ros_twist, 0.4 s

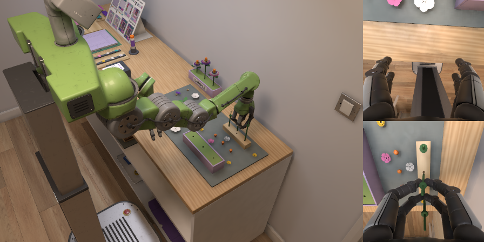R 682 -171 120, 0 0 -100, 100 -2 0, 2, tips 18 -9 146, 18 9 146, -18 6 146, -18 -6 146. L 312 65 117, 0 0 -100, 0 -100 0, 126, tips 18 74 147, 18 -74 147, -18 -74 147, -18 74 147. Base. Camera -178 -898 1180, 42 59 -69, 82 -57 0

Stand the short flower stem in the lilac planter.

right_twist: {linear: {x: -0.071, y: 0.019, z: 0.054}, angular: {x: 0.00, y: 0.00, z: 0.00}}
right_gripper: {position: 0.000}
right_thumb: {thumb_x: 0.000, thumb_y: 0.000, thumb_z: 0.000}
right_index: {index_x: 0.000, index_y: 0.000, index_z: 0.000}
right_middle: {middle_x: 0.000, middle_y: 0.000, middle_z: 0.000}
right_ring: {ring_x: 0.000, ring_y: 0.000, ring_z: 0.000}
left_twist: {linear: {x: 0.000, y: 0.000, z: 0.000}, angular: {x: 0.00, y: 0.00, z: 0.00}}
left_gripper: {position: 0.126}
left_thumb: {thumb_x: 0.000, thumb_y: 0.000, thumb_z: 0.000}
left_index: {index_x: 0.000, index_y: 0.000, index_z: 0.000}
left_middle: {middle_x: 0.000, middle_y: 0.000, middle_z: 0.000}
left_ring: {ring_x: 0.000, ring_y: 0.000, ring_z: 0.000}
cmd_vel: {linear: {x: 0.000, y: 0.000}, angular: {z: 0.000}}
